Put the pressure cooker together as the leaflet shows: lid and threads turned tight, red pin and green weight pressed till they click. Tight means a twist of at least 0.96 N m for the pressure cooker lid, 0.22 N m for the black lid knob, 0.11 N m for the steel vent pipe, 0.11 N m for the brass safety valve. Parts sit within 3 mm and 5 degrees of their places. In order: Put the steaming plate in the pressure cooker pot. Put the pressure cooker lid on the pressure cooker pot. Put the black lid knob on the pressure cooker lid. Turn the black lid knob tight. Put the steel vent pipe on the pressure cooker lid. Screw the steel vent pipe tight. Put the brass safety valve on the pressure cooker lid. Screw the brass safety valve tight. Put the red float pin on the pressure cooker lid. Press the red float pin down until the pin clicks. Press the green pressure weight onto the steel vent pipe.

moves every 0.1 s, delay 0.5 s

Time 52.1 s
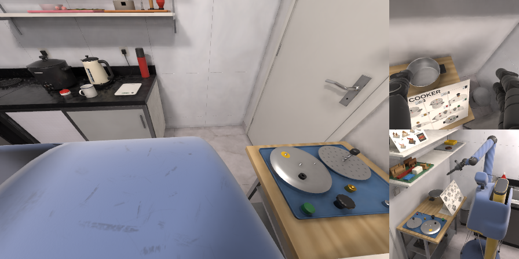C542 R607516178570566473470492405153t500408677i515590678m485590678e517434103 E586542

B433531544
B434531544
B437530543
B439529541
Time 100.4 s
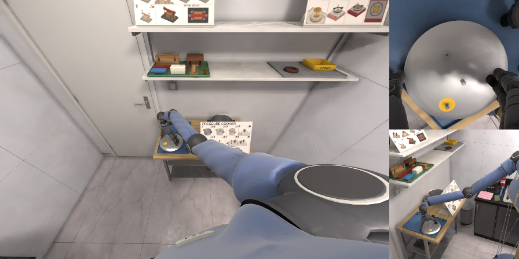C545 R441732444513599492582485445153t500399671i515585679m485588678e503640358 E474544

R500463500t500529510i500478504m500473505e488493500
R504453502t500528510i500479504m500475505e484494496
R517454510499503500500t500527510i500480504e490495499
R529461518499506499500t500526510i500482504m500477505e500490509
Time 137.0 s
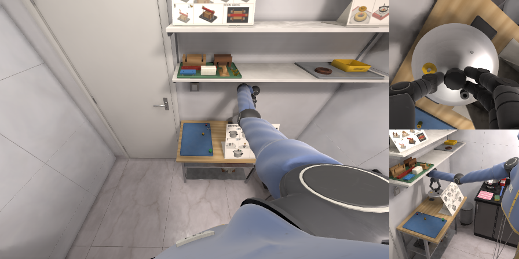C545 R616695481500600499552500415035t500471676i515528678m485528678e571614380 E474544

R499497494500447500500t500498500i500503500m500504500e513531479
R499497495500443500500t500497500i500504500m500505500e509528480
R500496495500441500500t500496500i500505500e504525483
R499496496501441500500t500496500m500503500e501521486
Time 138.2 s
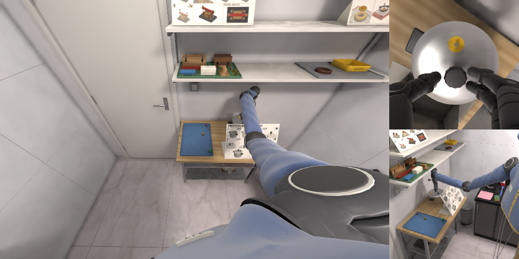C545 R615694480500600499578500563048t500464677i515534678m485534678e582641360 E474544

R500497499500443500500
R501498499500444500500
R501498499500443500500
R500498498500443500500
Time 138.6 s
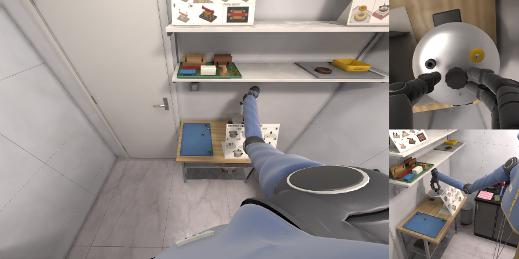C545 R616694479500600499505501600048t500464677i515534678m485534678e581646357 E474544

R499498499500443500500
R499498499500444500500t500502500i500498500m500498500
R499497499500444501500t500505500i500495500m500495500
R500497499500446501500
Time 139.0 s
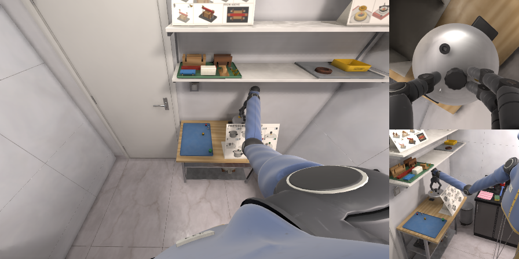C545 R616694480501600499430501571048t500464677i515534678m485534678e579648356 E474544

R500498499500461500500t500505500i500495500m500495500
R499498499500480500500t500505500i500495500m500495500
R499498498500510500500t500501500i500499500m500499500
R499498497500539500500t500506498i500497499m500497499
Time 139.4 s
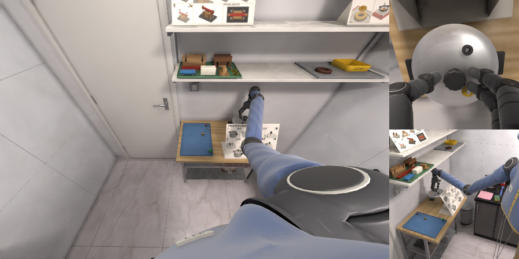C545 R616694480501600500400500495045t500465677i515533678m485533678e578646358 E474544

R499498497500554500500t500510497i500495498m500493498
R499497498501558500500t500512496i500493498m500491497
R499497498501558500500t500512496i500493498m500490497
R499497498500558500500t500511497m500489497
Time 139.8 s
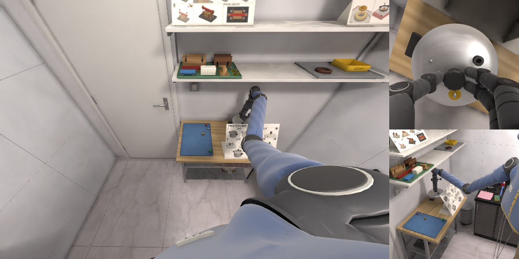C545 R616694480500600500406500467038t500469677i515527678m485529678e578644359 E474544

R500497498500557500500
R500497498500557500500
R500496498500557499500i500493498
R500497498500557499500
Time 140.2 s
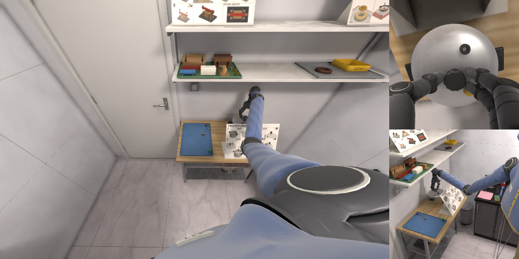C545 R616695479500600500411500545035t500471676i515526677m485529678e578647356 E474544

R500497497500558500500e505486510
R501496497500557500500
R501497497500556500500
R501497497499557500500
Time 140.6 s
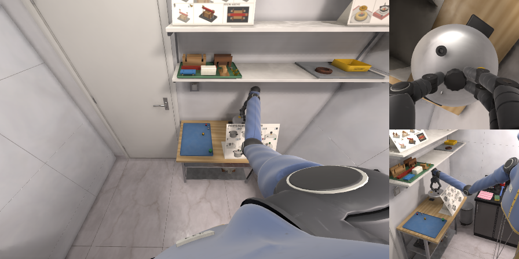C545 R616695479500600500473500596035t500471676i515526677m485530678e579647356 E474544

R501497497499558500500
R501497497499557500500
R500497497499557500500
R500497497499558500500
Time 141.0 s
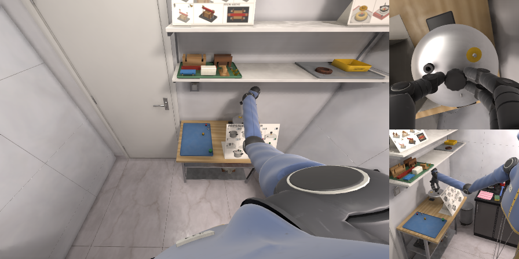C545 R616695479500600500554500584035t500472676i515527677m485530678e581644358 E474544

R500497497499557500500
R500496497499557500500
R500496496499557500500e481462529
R499496496499556500500
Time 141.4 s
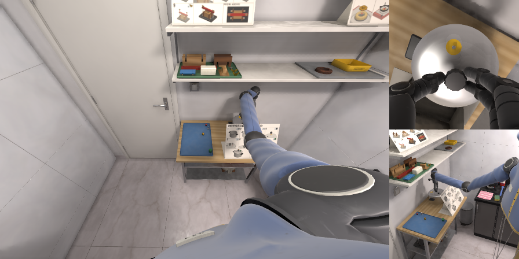C545 R616695480500600500599500516035t500472676i515527677m485530678e582638363 E474544

R498496495499539500500
R497496495499516500500
hold
hold
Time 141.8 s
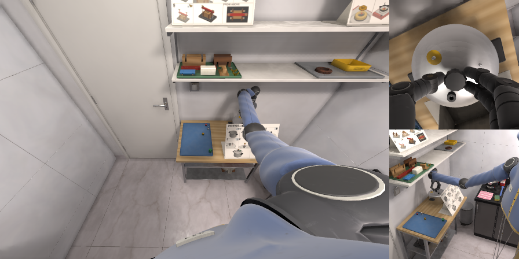C545 R616695480500600501578500438035t500471676i515526677m485530678e578627371 E474544

R499496496500500500500
hold
R498496496
hold
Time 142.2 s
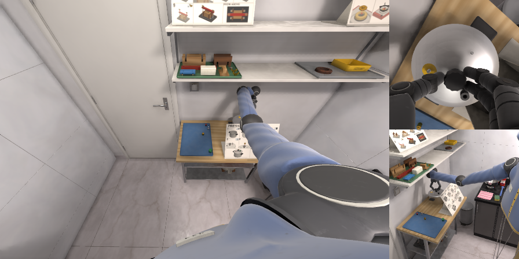C545 R616695480500600500552500414035t500471676i515526677m485529678e575620376 E474544

Rt500507498i500495499m500492498
R496496496500500500500t500502500i500499500m500498500e498503499
R495496496500496500500t500499500i500501500m500501500e501508496
R495496496500479500500t500498500i500502500m500502500e506517489
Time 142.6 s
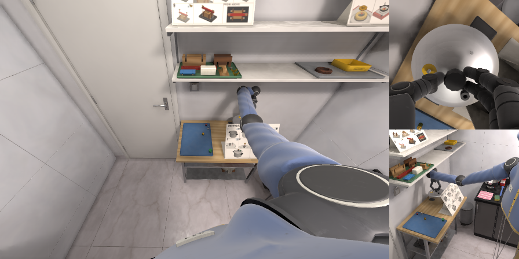C545 R617695480501600500551500414035t500471676i515526677m485529678e575620376 E474544

R496497496500461501500t500496500i500503500m500503500e508522485
R499497495500450501500t500495500i500502500m500504500
R500497496500445500500i500500499
R500497497501444500500i500499499m500501500
R499497497501443501500
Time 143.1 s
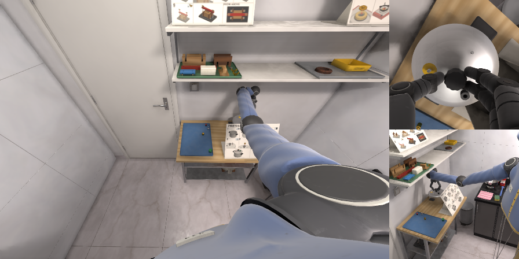C545 R615695480501600500560499420039t500470676i515530678m485532678e577624373 E474544

R500497497501443500500
R500497497501443500500
R499498498500443500500i500501500
R500498498500444500500t500499500
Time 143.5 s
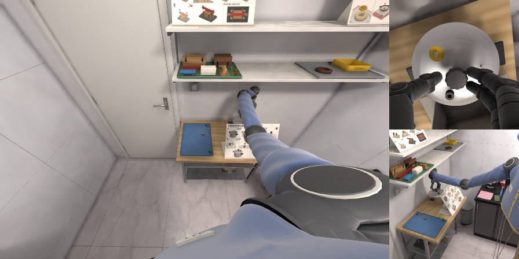C545 R615695480501600499599499485046t500465677i515533677m485535678e582635365 E474544

R500498498501444500500i500502501
R501498498501445500500
R500498498500444500500
R500498498500443500500
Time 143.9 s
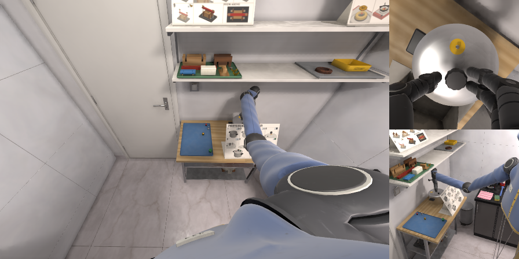C545 R615694479500600499577500564046t500465677i515532677m485535678e582643359 E474544

R500498498500444500500
R500498499500443500500
R500497499500444500500
R500498499500444501500
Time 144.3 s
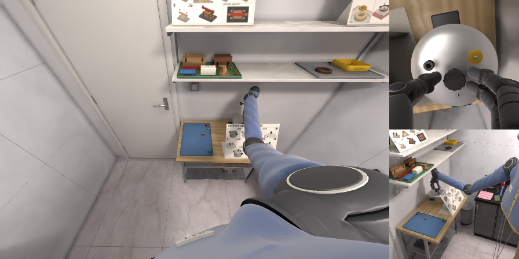C545 R616694479501600499505501600048t500464677i515534678m485535678e580647356 E474544

R500498499500443501500
R499498499500443500500t500502500i500498500m500498500
R499497499500445500500t500505500i500495500m500495500
R500497499500447500500m500495500
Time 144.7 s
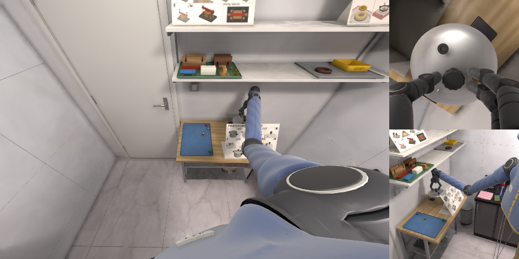C545 R616694479501600499430501571048t500464677i515534678m485535678e579648356 E474544

R499497499500460500500t500499500i500495500m500495500
R499498498500479501500t500498500i500495500m500495500
R499498498500509501500t500503499i500499499m500499499
R499497498500537500500t500509498i500497499m500497499
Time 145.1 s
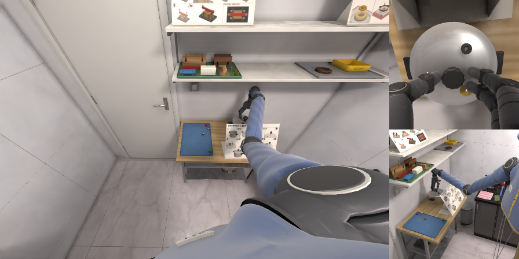C545 R616695480501600499400501495045t500465677i515533678m485533678e578645358 E474544

R499497498500553500500t500513497i500494498m500494498
R499498497501558500500t500514496i500493498m500493498
R498498497501558500500i500493498
R498498497500558500500m500494498
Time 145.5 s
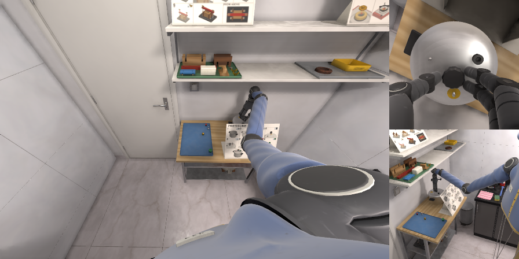C545 R616695480500600499406500465040t500465677i515527678m485527678e578643360 E474544

R497498497500558500500
R497498497500558500500t500512497
R497498497500558500500
R497498498500558500500
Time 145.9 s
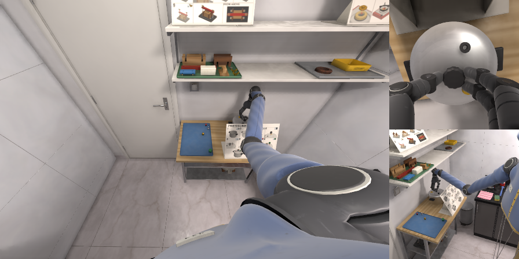C545 R616694479500600500410500543035t500469676i515527677m485525677e578647357 E474544

R497498498500557500500
R497498498499558500500e504485511
R497498499499558500500
R497498499500559500500
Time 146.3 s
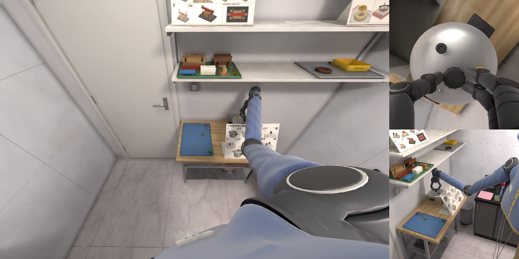C545 R616695479499600500472500596035t500469676i515527677m485526677e579648356 E474544

R497498500500558500500
R498498500500558500500
R498498500499558500500
R499497500499558500500i500491498m500492498e495472523
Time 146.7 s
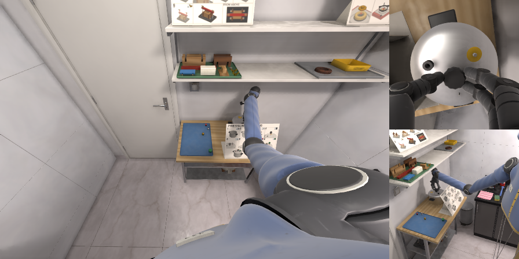C545 R616695479500600500552501586035t500470676i515527677m485526677e581645358 E474544

R499498500500557500500
R500497500500558500500
R501497499499559500500
R501497498499558500500
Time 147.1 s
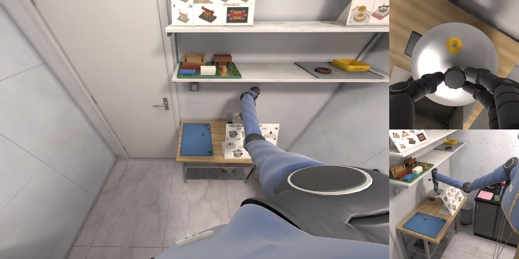C545 R615695480500600500598500518035t500470676i515528677m485527677e581640362 E474544

R500497498499541500500
R500497497499519500500
hold
R501497497
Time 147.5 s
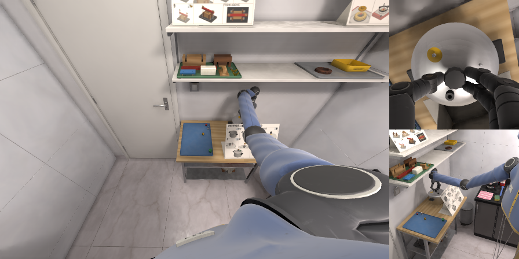C545 R615695480500600500579500439035t500470676i515528677m485527677e580630369 E474544

hold
Rt500509498m500492499
R501497497501501500500t500504499i500496499m500496499
R502497498t500499500i500501500m500501500
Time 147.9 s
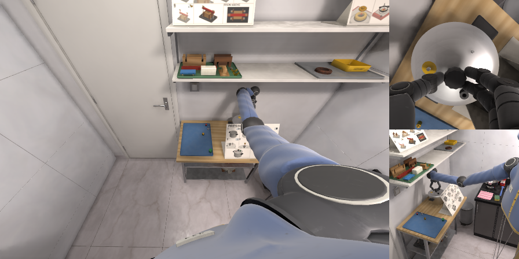C545 R615695480500600499552499415035t500471676i515528677m485527677e577623374 E474544

R502497498500489500500t500498500i500502500m500502500e501510494
R501497497500470499500t500497500i500503500m500503500
R501497496501457499500t500496500i500503500m500502500
R501496496501450500500t500495500i500504500m500504500
R500496496501447501500i500504500m500504500
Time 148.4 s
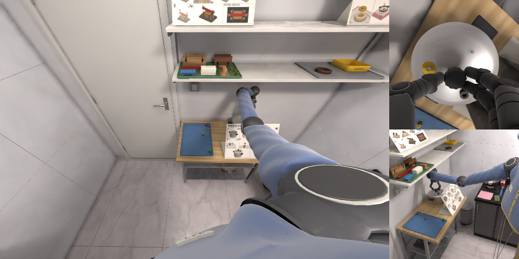C545 R615695480500600500552500414036t500470676i515529678m485528677e577623374 E474544

R499497497501446500500t500497500
R499497497501447500500
R500498497500446500500
R500498498500447500500
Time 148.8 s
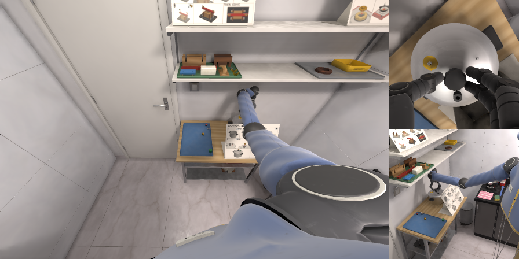C545 R615695480501600499584499445043t500467676i515532678m485531678e581633366 E474544

R500498498501448500500
R500498498501448501500
R500498498500447500500
R500497498500447500500
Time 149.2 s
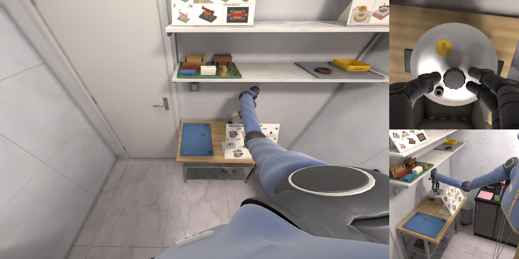C545 R615695480501600499598500522050t500463676i515535678m485535678e582641360 E474544

R500498498501447500500
R500498498501447500500
R500498498500447500500
R501498498500447500500
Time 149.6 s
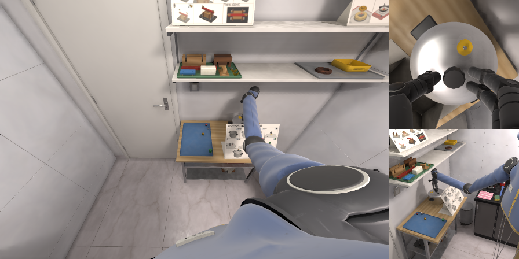C545 R616695479500600499554501584050t500463676i515535678m485535678e581646357 E474544

R500498499500446500500
R499498499500447500500
R500497499500447500500
R500497499500446500500
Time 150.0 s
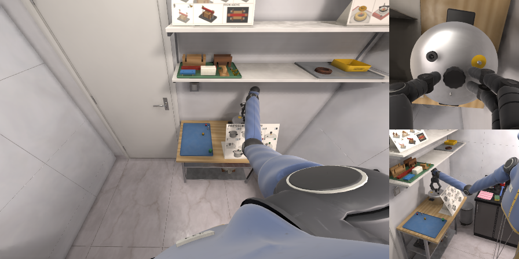C545 R616695479501600500479500598050t500463676i515535678m485535678e579648356 E474544

R500497499500446500500
R499498499499447500500
R499498499499448500500e508484511
R500497499500447500500
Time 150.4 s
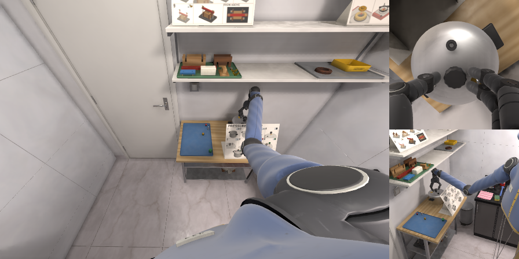C545 R616695480501600500416501554050t500463676i515535678m485535678e578647357 E474544

R500498498500447500500
R499497499500446501500t500506500i500494500m500494500
R498497499499446501500t500501500i500500501m500500501
R499497498500455500500t500505499i500497500m500497500
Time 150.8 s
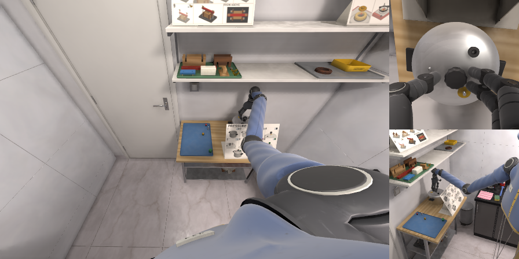C545 R616695480501600500402501478050t500463676i515535678m485535678e579643360 E474544

R499497498500475500500t500504500i500496500m500496500
Ri500495500m500495500
R498496498500499501500t500503501i500495500m500500501
Rt500504500i500495500m500501500
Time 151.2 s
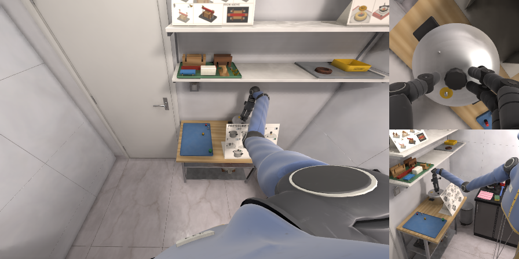C545 R616695480500600500447500415045t500466676i515533678m485533678e581636364 E474544

Rt500501500i500499500m500497499
Rt500506498i500495498m500493498
Rt500512496i500491497m500489497
Rt500513496i500490497m500488497
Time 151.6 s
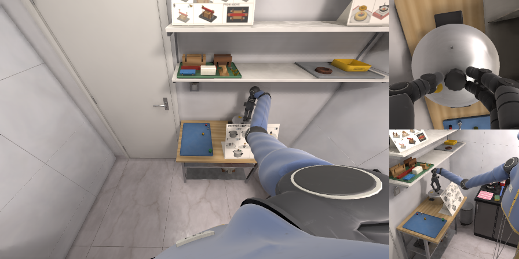C545 R616695480500600500476500403039t500470676i515529678m485531678e583634366 E474544

R499496497t500509497i500493498m500492498
Ri500492498m500491498
Ri500493498
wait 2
R499496497500523500500
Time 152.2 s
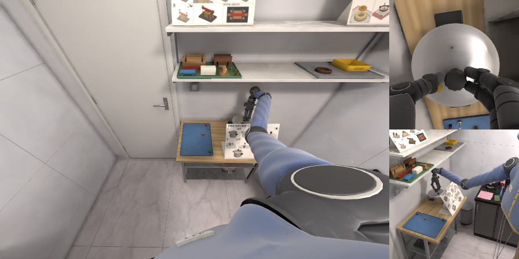C545 R616695480500600500477500403035t500472676i515527678m485530678e583634366 E474544

R498496496500546500500
R498495496500556500500t500510497i500493498
R498496496500558500500t500512496i500492498m500491498
R498496496500558499500t500514496i500491498m500490498
R497496496500557499500t500515495m500489497
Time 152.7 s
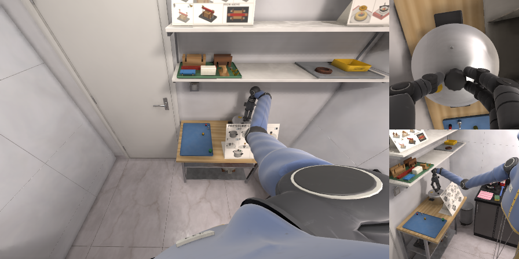C545 R616695480500600500465500406035t500471676i515527678m485530678e582635365 E474544

R497496497501556500500
R497496497501557500500
R496496497500558499500
R496496498500558499500
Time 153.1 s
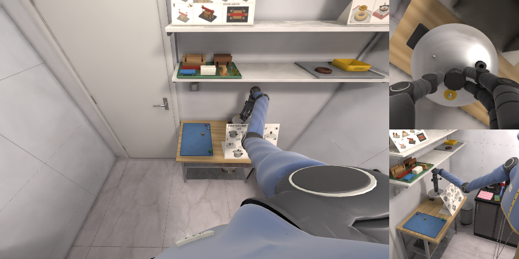C545 R616695479500600499407499463035t500471676i515526678m485529678e578643360 E474544

R497496498500557500500
R497496499501557500500
R497496500500557499500
R497496500500557499500
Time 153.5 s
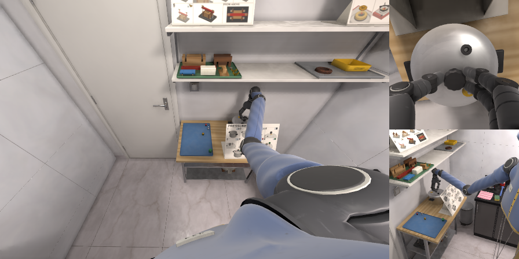C545 R615695478500600499410500543034t500471676i515526678m485529678e577647356 E474544

R498496500500557500500
R498495500501557500500
R498495500500557500500
R499496500500557500500
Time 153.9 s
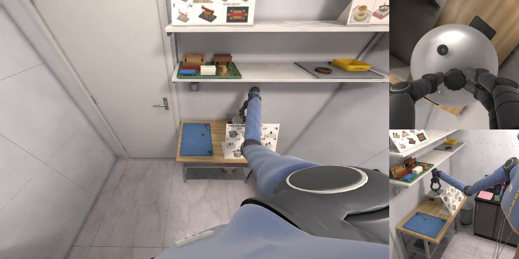C545 R614695479500600499471500596034t500471676i515526678m485529678e578649355 E474544

R499495501500556500500
R500495501500554500500
R500495500500541500500e499479517
R500495499500526500500
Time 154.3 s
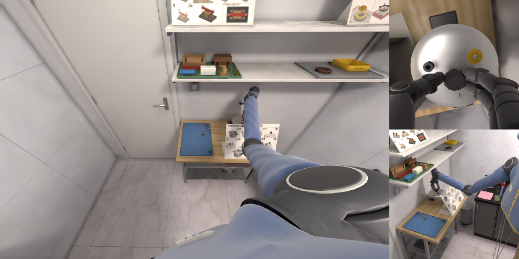C545 R614695479500600500552500586034t500471676i515526678m485529678e579647356 E474544

R500495499499518500500
R500495499499517500500
R500495499500517500500
R500495499500516500500
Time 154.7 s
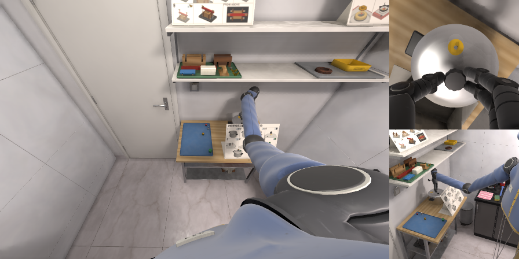C545 R614695480500600500596500529034t500471676i515526678m485530678e581642360 E474544

R500495499500516500500
R501495499500517500500
R501495499500517500500
R501495499500517500500
